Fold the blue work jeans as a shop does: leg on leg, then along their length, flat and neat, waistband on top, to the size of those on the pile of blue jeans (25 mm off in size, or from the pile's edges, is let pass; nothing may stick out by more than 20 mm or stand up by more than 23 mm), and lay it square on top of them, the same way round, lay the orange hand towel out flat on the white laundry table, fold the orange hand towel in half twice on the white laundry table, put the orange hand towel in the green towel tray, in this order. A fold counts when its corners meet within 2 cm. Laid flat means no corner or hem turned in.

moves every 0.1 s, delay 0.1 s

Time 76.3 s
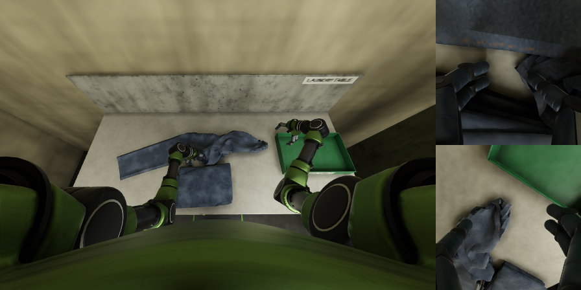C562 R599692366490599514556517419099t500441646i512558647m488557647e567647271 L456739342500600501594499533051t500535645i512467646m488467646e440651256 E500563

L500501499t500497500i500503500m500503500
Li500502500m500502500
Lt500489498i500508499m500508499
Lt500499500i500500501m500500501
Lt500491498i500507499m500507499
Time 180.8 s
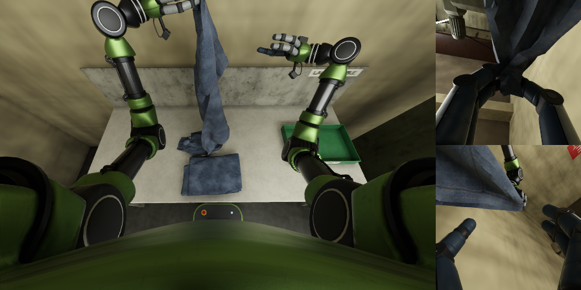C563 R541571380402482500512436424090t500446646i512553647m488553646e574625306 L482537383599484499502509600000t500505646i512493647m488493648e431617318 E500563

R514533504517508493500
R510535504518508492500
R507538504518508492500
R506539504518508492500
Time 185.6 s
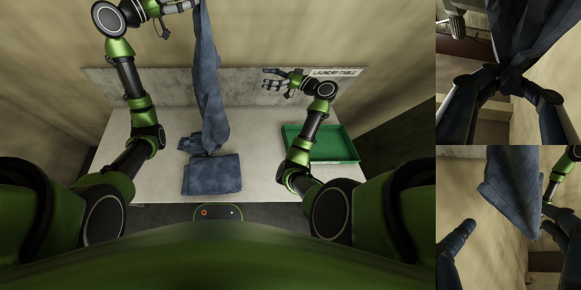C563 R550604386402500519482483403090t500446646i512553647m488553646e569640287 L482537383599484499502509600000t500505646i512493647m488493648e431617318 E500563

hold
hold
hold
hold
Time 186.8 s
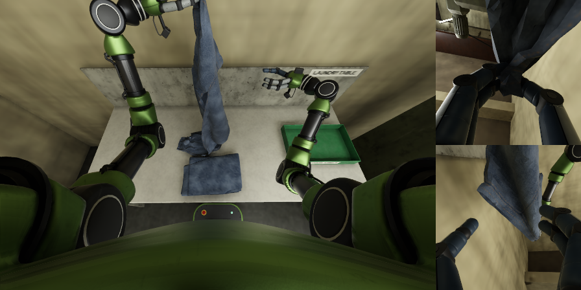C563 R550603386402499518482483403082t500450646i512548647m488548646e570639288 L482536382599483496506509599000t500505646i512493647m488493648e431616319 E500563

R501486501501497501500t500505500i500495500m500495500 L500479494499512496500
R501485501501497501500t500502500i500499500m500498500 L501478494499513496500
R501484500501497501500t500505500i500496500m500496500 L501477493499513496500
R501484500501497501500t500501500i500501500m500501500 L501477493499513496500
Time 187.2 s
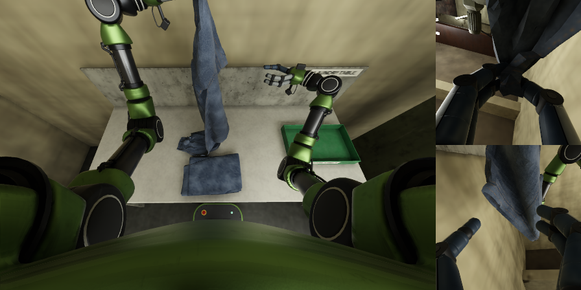C563 R550599386401498515486484402075t500453646i512545647m488545646e571638290 L482530381597480483519509598000t500505646i512493647m488493648e430611323 E500563

R501484500500496501500m500501500 L501477493499513496500t500474484
R501485500500496501500i500501500m500501500 L501478494499513496500
R502484501501496501500 L501478494499513496500
R502484500501497501500 L502478494499513495500
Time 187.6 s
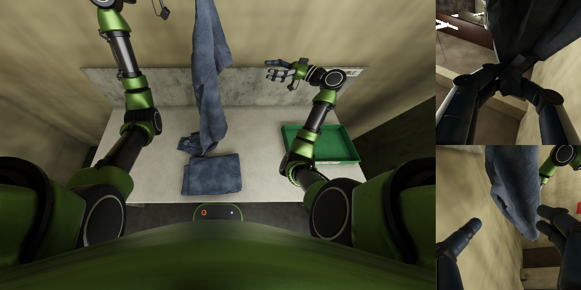C563 R551594387401497511490484402074t500454646i512545647m488545646e573635294 L482523379592476470533510594000t500505645i512493647m488493648e430605327 E500563

R501484500501497501500 L502478494500513495500
R501484500500497501500 L503479493499513496500
R501484500500497501500 L502478493499513496500
R501484500501497501500 L503478493499513496500
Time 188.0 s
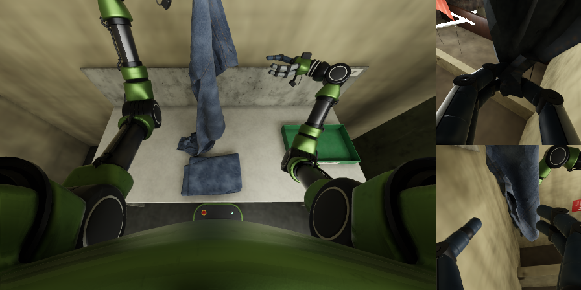C563 R551589388400496507494484401074t500454646i512545647m488545646e574632297 L482516377586472457547509588000t500505645i512493647m488493648e432598330 E500563

R502485501501497501500 L503477493499513496500
R502485501501496501500 L502478493499514496500
R502484501 L502478493499514496500
R501484500500497501500 L501478493499513496500
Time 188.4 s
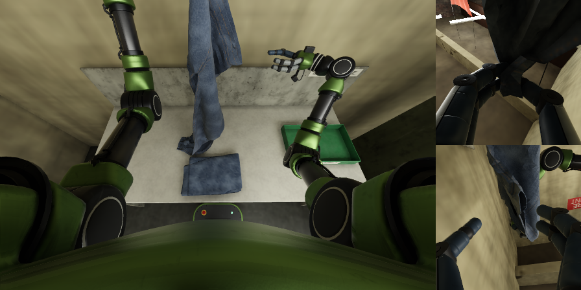C563 R552585388400494503498485401074t500454646i512545647m488545646e576629300 L483509376577468445560507579000t500505645i512493647m488493648e434591334 E500563

R501484500500497501500 L502477493499513496500
R501484500501496502500 L502477493499513496500
R501484501 L502477493499513496500
R501485501501497501500 L502478492499513496500
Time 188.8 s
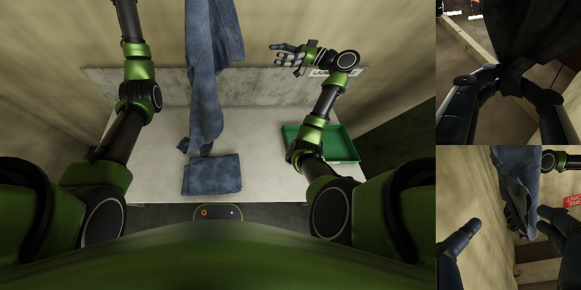C563 R553580389400493500501485401074t500454646i512545647m488545646e577626303 L483503374566464434572505570000t500505645i512493647m488493648e436584336 E500563

R501485500501497501500 L502478492499513496500
R501485500501496501500 L502478492499514496500
R501486500500496501500 L502477492499513496500
R500486501500497501500 L502479493499512496500
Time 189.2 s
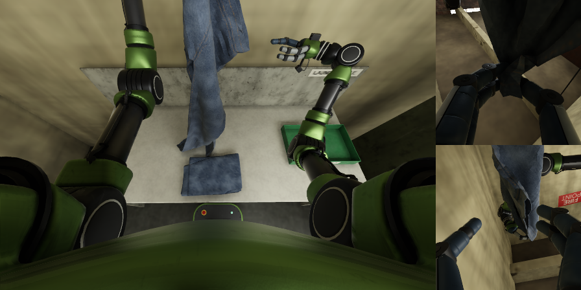C563 R553575390400492496505486401074t500454646i512545647m488545646e579623306 L483496372554461426581503558000t500505645i512493647m488493648e439576338 E500563

R500487500500498501500 L502482494499510496500
R499490499501498501500 L501486494499508497500
R499492498 L500489495499506498500
R499495498
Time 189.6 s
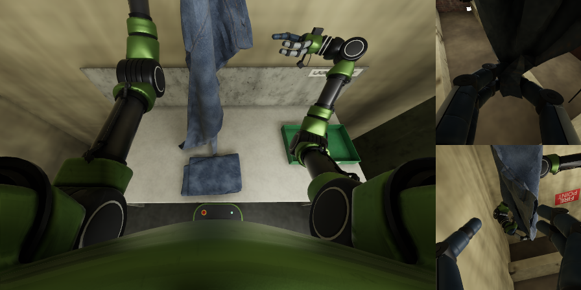C563 R553572390401491493508487401074t500454646i512545647m488545646e580620309 L484491371544459420587500548000t500505645i512493647m488493648e442569339 E500563

hold
hold
hold
hold
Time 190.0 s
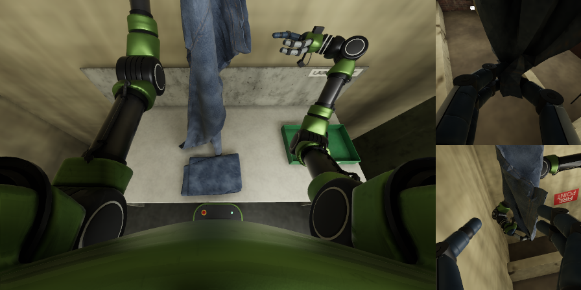C563 R553571390401491492509487401074t500454646i512545647m488545646e580619309 L484490371542458420588500547000t500505645i512493647m488493648e443568339 E500563

hold
L498498496
hold
hold
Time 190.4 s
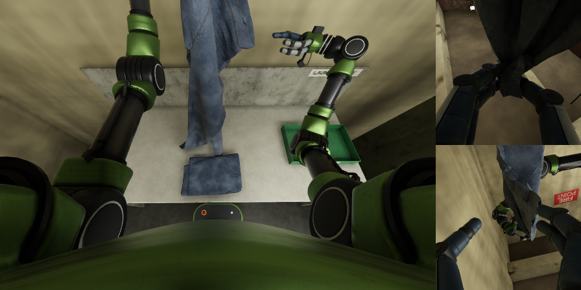C563 R553571390401491492509487401074t500454646i512545647m488545646e580619309 L484490371542458420588500547000t500505645i512493647m488493648e443568339 E500563

hold
hold
hold
hold
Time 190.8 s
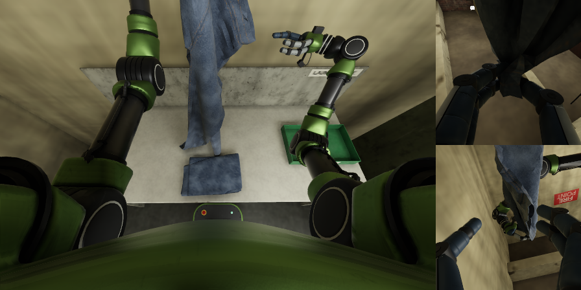C563 R553571390401491493509487401074t500454646i512545647m488545646e580619309 L484490371542458420588500547000t500505645i512493647m488493648e443568339 E500563

hold
hold
hold
hold
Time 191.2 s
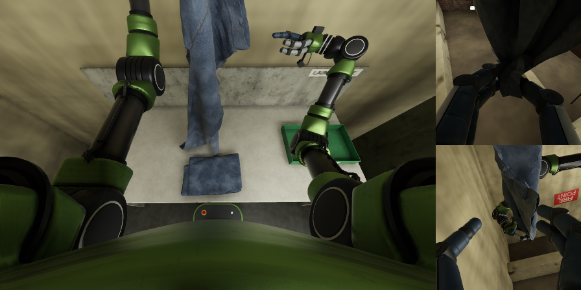C563 R553571390401491492509487401074t500454646i512545647m488545646e580619309 L484490371542458420588500547000t500505645i512493647m488493648e443568339 E500563

hold
hold
hold
hold
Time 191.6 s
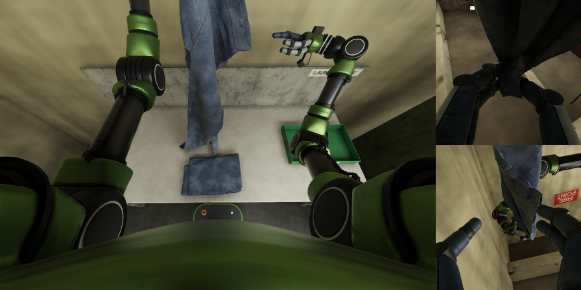C563 R553571390401491493509487401074t500454646i512545647m488545646e580619309 L484490371542458420588500547000t500505645i512493647m488493648e443568339 E500563

hold
hold
hold
hold
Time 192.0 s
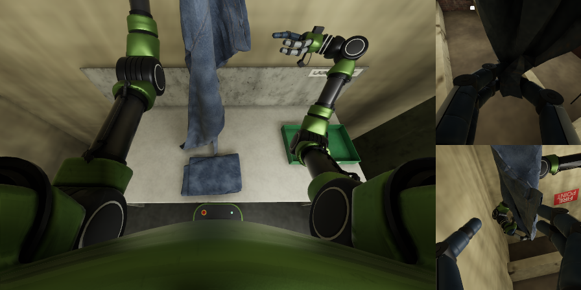C563 R553571390401491493509487401074t500454646i512545647m488545646e580619309 L484490371542458420588500547000t500505645i512493647m488493648e443568339 E500563

hold
hold
hold
hold
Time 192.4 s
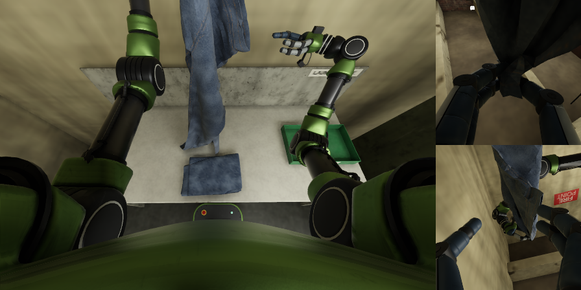C563 R553571390401491492509487401074t500454646i512545647m488545646e580619309 L484490371542458420588500547000t500505645i512493647m488493648e443568339 E500563

hold
hold
hold
hold
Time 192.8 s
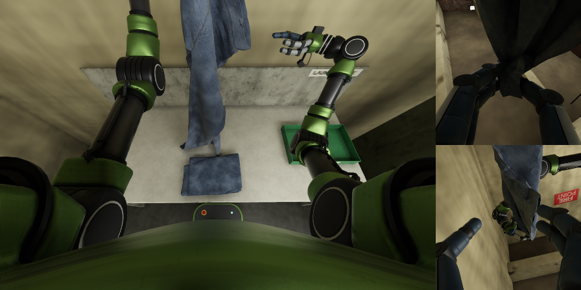C563 R553571390401491493509487401074t500454646i512545647m488545646e580619309 L484490371542458420588500547000t500505645i512493647m488493648e443568339 E500563

hold
hold
hold
hold
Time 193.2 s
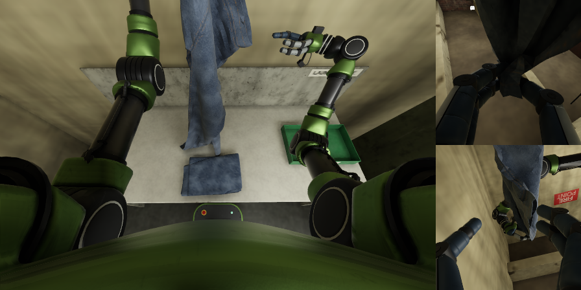C563 R553571390401491492509487401074t500454646i512545647m488545646e580619309 L484490371542458420588500547000t500505645i512493647m488493648e443568339 E500563

hold
hold
hold
hold
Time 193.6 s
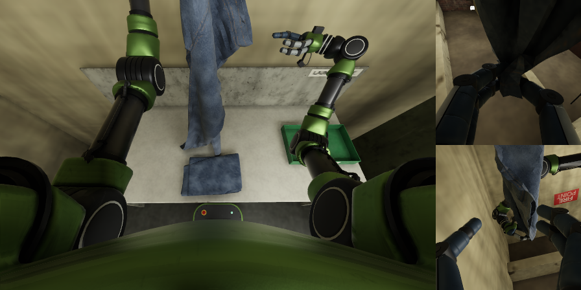C563 R553571390401491493509487401074t500454646i512545647m488545646e580619309 L484490371542458420588500547000t500505645i512493647m488493648e443568339 E500563

hold
hold
hold
hold
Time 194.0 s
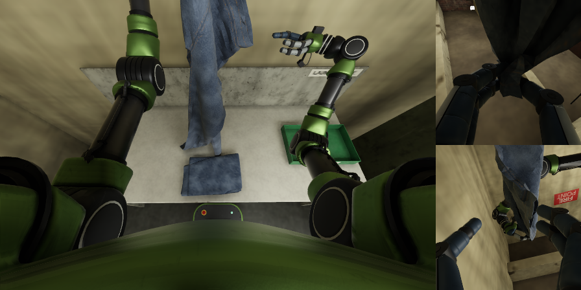C563 R553571390401491493509487401074t500454646i512545647m488545646e580619309 L484490371542458420588500547000t500505645i512493647m488493648e443568339 E500563

hold
hold
hold
hold
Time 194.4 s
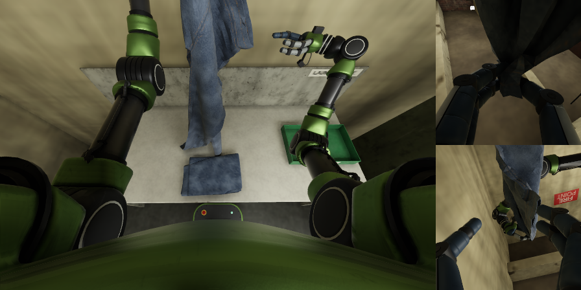C563 R553571390401491492509487401074t500454646i512545647m488545646e580619309 L484490371542458420588500547000t500505645i512493647m488493648e443568339 E500563

hold
hold
hold
hold
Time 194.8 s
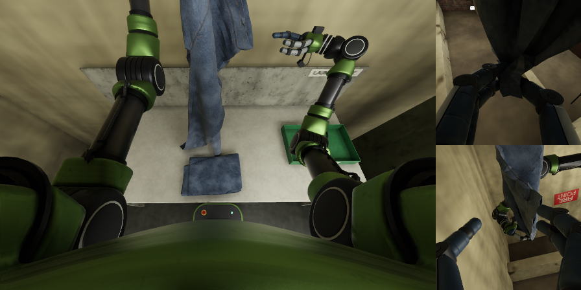C563 R553571390401491493509487401074t500454646i512545647m488545646e580619309 L484490371542458420588500547000t500505645i512493647m488493648e443568339 E500563

hold
hold
hold
hold
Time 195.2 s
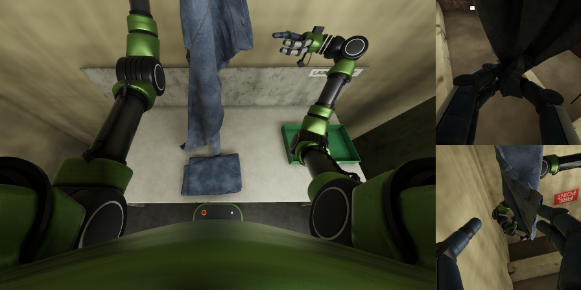C563 R553571390401491493509487401074t500454646i512545647m488545646e580619309 L484490371542458420588500547000t500505645i512493647m488493648e443568339 E500563

hold
hold
hold
hold
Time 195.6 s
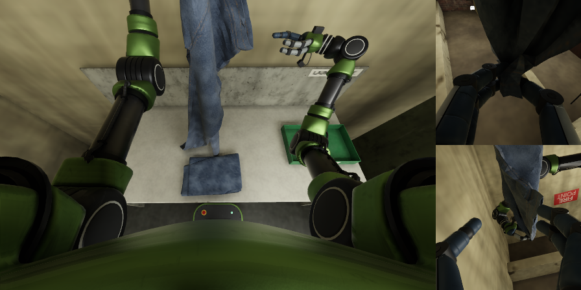C563 R553571390401491493509487401074t500454646i512545647m488545646e580619309 L484490371542458420588500547000t500505645i512493647m488493648e443568339 E500563

hold
hold
hold
hold
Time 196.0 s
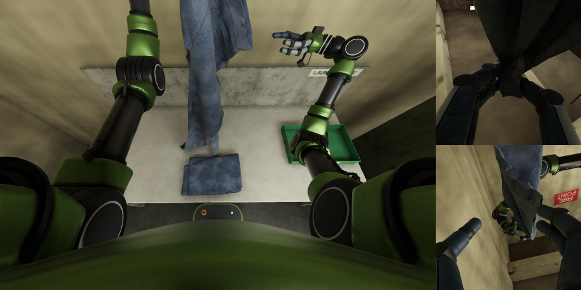C563 R553571390401491493509487401074t500454646i512545647m488545646e580619309 L484490371542458420588500547000t500505645i512493647m488493648e443568339 E500563

hold
hold
hold
hold
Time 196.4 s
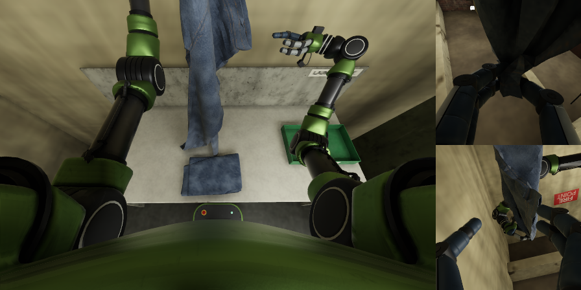C563 R553571390401491493509487401074t500454646i512545647m488545646e580619309 L484490371542458420588500547000t500505645i512493647m488493648e443568339 E500563

hold
hold
hold
hold
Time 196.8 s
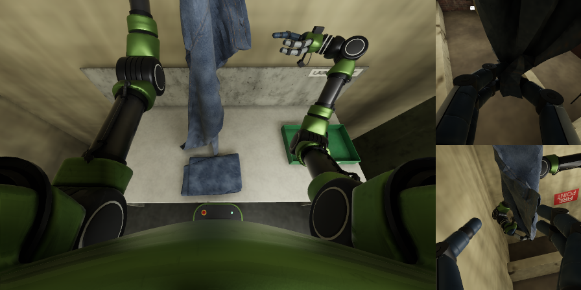C563 R553571390401491493509487401074t500454646i512545647m488545646e580619309 L484490371542458420588500547000t500505645i512493647m488493648e443568339 E500563

hold
hold
hold
hold
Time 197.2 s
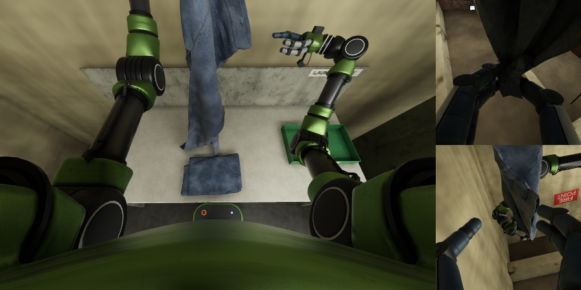C563 R553571390401491493509487401074t500454646i512545647m488545646e580619309 L484490371542458420588500547000t500505645i512493647m488493648e443568339 E500563

hold
hold
hold
hold
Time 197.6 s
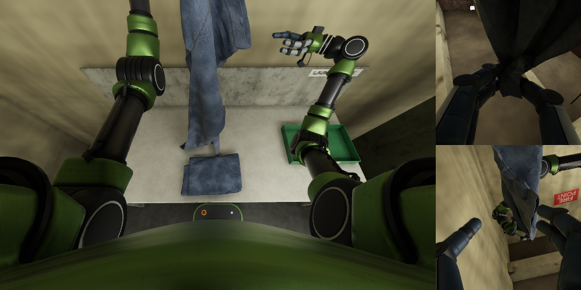C563 R553571390401491492509487401074t500454646i512545647m488545646e580619309 L484490371542458420588500547000t500505645i512493647m488493648e443568339 E500563

hold
hold
hold
hold
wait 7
